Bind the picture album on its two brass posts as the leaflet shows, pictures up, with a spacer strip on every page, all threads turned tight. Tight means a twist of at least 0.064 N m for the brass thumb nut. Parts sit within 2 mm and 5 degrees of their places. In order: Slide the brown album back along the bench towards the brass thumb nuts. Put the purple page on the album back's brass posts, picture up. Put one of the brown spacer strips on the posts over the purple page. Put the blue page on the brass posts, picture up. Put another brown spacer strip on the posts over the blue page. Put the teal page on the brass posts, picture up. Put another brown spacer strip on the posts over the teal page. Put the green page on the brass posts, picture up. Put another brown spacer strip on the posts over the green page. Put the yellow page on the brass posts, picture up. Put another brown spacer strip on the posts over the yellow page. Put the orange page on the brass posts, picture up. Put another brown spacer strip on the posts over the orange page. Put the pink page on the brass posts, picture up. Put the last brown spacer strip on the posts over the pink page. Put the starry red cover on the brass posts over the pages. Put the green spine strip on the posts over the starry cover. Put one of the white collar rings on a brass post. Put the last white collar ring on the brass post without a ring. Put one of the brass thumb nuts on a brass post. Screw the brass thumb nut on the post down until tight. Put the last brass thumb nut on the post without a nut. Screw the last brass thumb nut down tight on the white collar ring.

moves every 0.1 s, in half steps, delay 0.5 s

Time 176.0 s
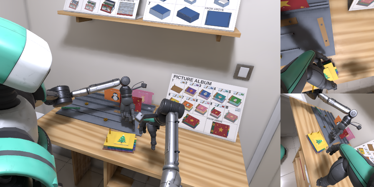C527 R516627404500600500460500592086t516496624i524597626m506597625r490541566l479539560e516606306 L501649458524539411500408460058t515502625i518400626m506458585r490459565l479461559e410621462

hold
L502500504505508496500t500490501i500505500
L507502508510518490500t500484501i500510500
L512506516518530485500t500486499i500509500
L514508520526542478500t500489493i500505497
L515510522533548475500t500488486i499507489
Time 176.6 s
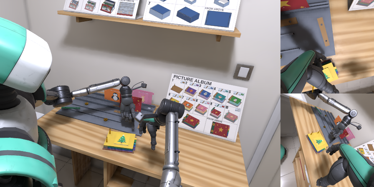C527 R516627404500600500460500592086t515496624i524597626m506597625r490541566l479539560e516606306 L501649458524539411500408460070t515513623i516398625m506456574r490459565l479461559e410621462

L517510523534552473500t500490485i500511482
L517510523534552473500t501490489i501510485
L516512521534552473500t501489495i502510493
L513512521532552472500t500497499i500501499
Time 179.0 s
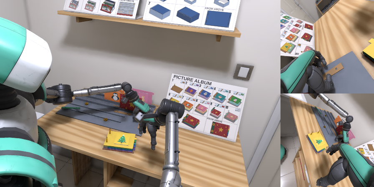C527 R516627404500600500460500592086t516496624i524597626m506597625r490541566l479539560e516606306 L513663481500600500402500520017t517476606i517430608m506456574r490460565l478461559e411619463

L498512499
hold
hold
hold
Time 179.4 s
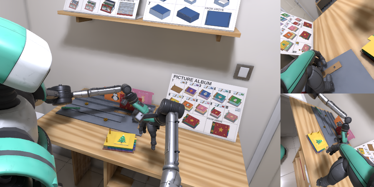C527 R516627404500600500460500592086t516496624i524597626m506597625r490541566l479539560e516606306 L512667481500600500402500519017t517476606i517430608m506456574r490460565l478461559e410620462

Lt500498500i500502501
Lt501495500i501504501
Li501504501
Li500505500
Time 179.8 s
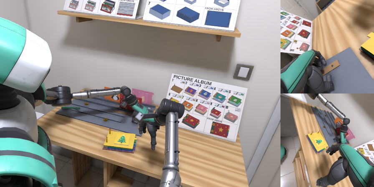C527 R516627404500600500460500592086t516496624i524597626m506597625r490541566l479539560e516606306 L512669481500600500402500518017t517476606i517430607m506456574r490460565l478461559e410621462

Li500505500
Lt500499500i500505500
L500500500t500498500i501504501
Lt500497500i501504501
Lt500499499i500501499
Lt500497498i500503498m500500498r500500499l501500499
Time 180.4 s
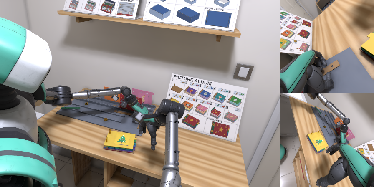C527 R516627404500600500460500592086t515496624i524597626m506597625r490541566l479539560e516606306 L512669481500600500402500518010t518471607i518435608m506456574r490460565l478461559e410621462

L500496500m500500497r500500497l501499498
L500488500t500495498i501505498m500500497
L500478500i501506498m500500497r500500497l500500498
L500472500t500494497i501507497m500500497r500500497l500500498
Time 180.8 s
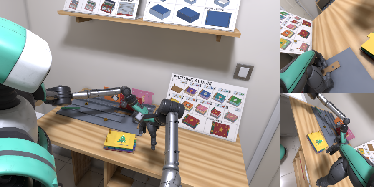C527 R516627404500600500460500592086t515496624i524597626m506597625r490541566l479539560e516606306 L512669481500600500402500518007t518470607i518439608m506456574r490460565l478461559e410621462

L500472500i501508497m500500497l500500498
L500476500
L500486500t501492496i502509496m500500497r499499498l500499498
L500494500
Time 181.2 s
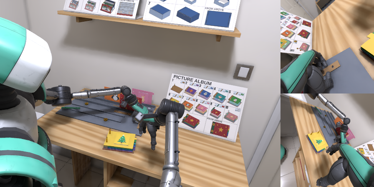C527 R516627404500600500460500592086t516496624i524597626m506597625r490541566l479539560e516606306 L512668481500600500402500518007t518469607i518439608m506456572r490460563l479460557e410620462

Lt500491495i502510494m500500497r500499498l500499498
hold
L499500497t500490495m500499498r500499498l500499498
L491496488
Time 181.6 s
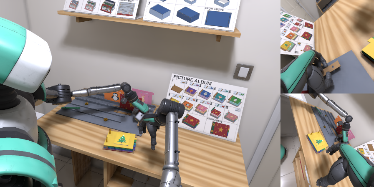C527 R516627404500600500460500592086t515496624i524597626m506597625r490541566l479539560e516606306 L512663481500600500402500518007t518469607i518439608m506456568r491460560l479460555e410619463

L479494472500498500500
L461488451497496501500m500500499r500499499
L446482433497494501500
L437480421497494501500
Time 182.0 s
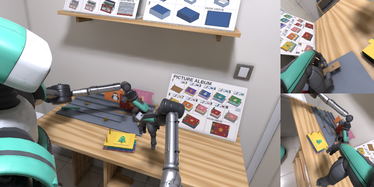C527 R516627404500600500460500592086t516496624i524597626m506597625r490541566l479539560e516606306 L512662481500600500402500518007t518469607i518439608m506456565r490459558l478459553e410619463

L433480416496494500500
L434480414496494500500e424458512
L434478414496494500500
L434478417496494500500
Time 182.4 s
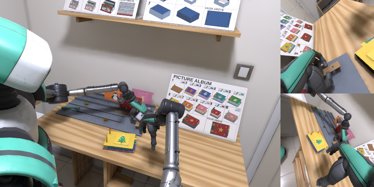C527 R516627404500600500460500592086t516496624i524597626m506597625r490541566l479539560e516606306 L507661475499600499401500517007t518469607i518439608m506455563r490458557l478458551e403619464

L439480424497494501500
L455486442497496501500
L473490462497498501500
L488496481
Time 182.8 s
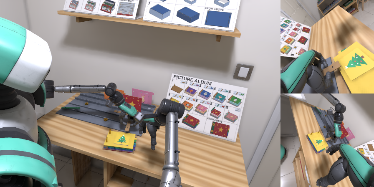C527 R516627404500600500460500592086t516496624i524597626m506597625r490541566l479539560e516606306 L493657457500600498401500513007t518469607i518439608m506455563r490457556l478458551e386613467

hold
hold
hold
hold
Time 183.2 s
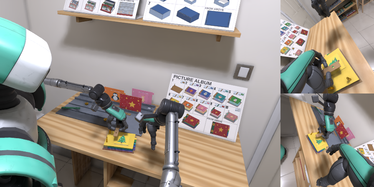C527 R516627404500600500460500592086t516496624i524597626m506597625r490541566l479539560e516606306 L481653441500600496400501509007t518469607i518439608m506455563r490457556l478458551e375601468

L493500501
L487502499497500501500
L474504497
L468506496497500501500
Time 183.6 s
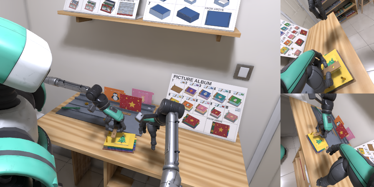C527 R516627404500600500460500592086t515496624i524597626m506597625r490541566l479539560e516606306 L479652439500600495400500508007t518469607i518439608m506455563r490457556l478458551e374600468

L468510496497500501500
L476510498497500501500
L486508501
L493508501
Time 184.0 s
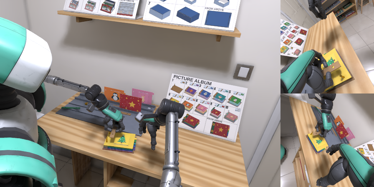C527 R516627404500600500460500592086t516496624i524597626m506597625r490541566l479539560e516606306 L477653439499600494400500508007t518469607i518439608m506455563r490457556l478458551e373597468

hold
hold
hold
L502500501499502502500
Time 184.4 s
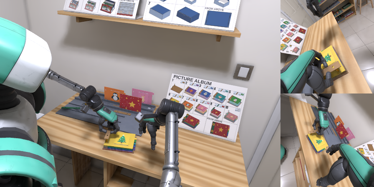C527 R516627404500600500460500592086t516496624i524597626m506597625r490541566l479539560e516606306 L471655438499600493400499508007t518469607i518439608m506455563r490457556l478458551e370585469

L502502501497502501500
L502506501
L500508500
L500510500
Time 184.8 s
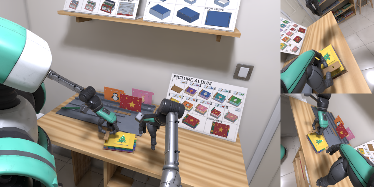C527 R516627404500600500460500592086t516496624i524597626m506597625r490541566l479539560e516606306 L471656438499600492400499508007t518469607i518439608m506455563r490457556l478458551e370584469

L500510500
L500506500
hold
hold
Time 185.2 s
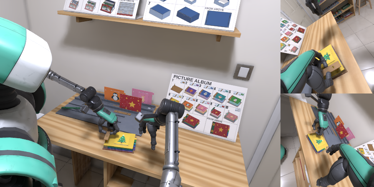C527 R516627404500600500460500592086t515496624i524597626m506597625r490541566l479539560e516606306 L471657438498600491400499509007t518469607i518439608m506455563r490457556l478458551e370585469

hold
hold
hold
hold
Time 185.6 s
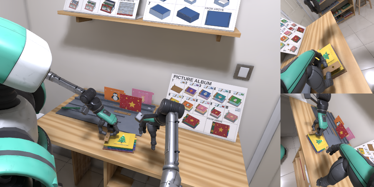C527 R516627404500600500460500592086t515496624i524597626m506597625r490541566l479539560e516606306 L471658438498600491400499509007t518469607i518439608m506455563r490457556l478458551e370587469

L498506499
L498512499
L498522499499500502500
L498532499
L498536499500500504500
L498536499t500493498i501508498
Lt500499501i500503500
Lt501501500i500499500
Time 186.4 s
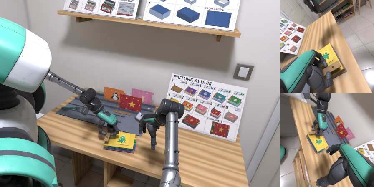C527 R516627404500600500460500592086t516496624i524597626m506597625r490541566l479539560e516606306 L471658438499600491400500509007t518469607i518439608m506455563r490457556l478458551e370587469

L498498499t500502500i500498500
Lt500503500i500497499
Lt500504500i500497499
Lt500506501i499494500m500500502r500501501l500501501
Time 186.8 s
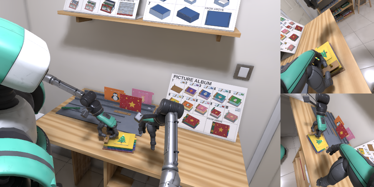C527 R516627404500600500460500592086t516496624i524597626m506597625r490541566l479539560e516606306 L471663438497600491400498509005t517468605i518440607m506455563r490457556l478458551e370592468

Lt500506500i499493501m500501506r500502504l500500503
Lt499504500i499494501l500501504
Lt499502500m500500506r500501507l501503504
Lm500500506l501502504
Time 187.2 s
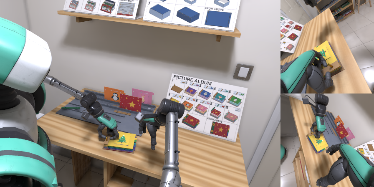C527 R516627404500600500460500592086t516496624i524597626m506597625r490541566l479539560e516606306 L471664438497600491400498509008t518470606i518437607m506455563r490457556l478458551e370592468

Lr500500504l501501503
Lr500500502
Ll500500502
hold
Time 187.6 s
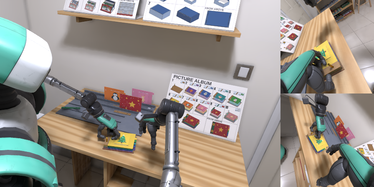C527 R516627404500600500460500592086t516496624i524597626m506597625r490541566l479539560e516606306 L471664438497600491400498509019t517477606i517430607m506456568r490459559l478459554e370592468

L500498500
L500492500
L500482500
L500468500
L500460500
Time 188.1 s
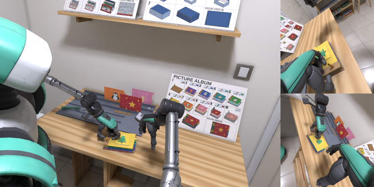C527 R516627404500600500460500592086t516496624i524597626m506597625r490541566l479539560e516606306 L471664438497600491400498509020t517478606i517429607m506456574r490460566l479461559e370592468

L500466500
L500476500
L500486500
hold
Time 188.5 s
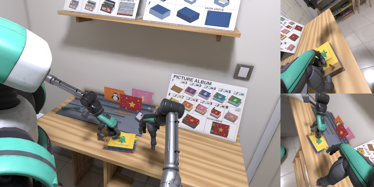C527 R516627404500600500460500592086t515496624i524597626m506597625r490541566l479539560e516606306 L471661438497600491400498509020t517478606i517429607m506456574r490460566l478461560e370590468

hold
hold
Lt500501501i500498502m500500501
Lt501505509i500492511m499499512
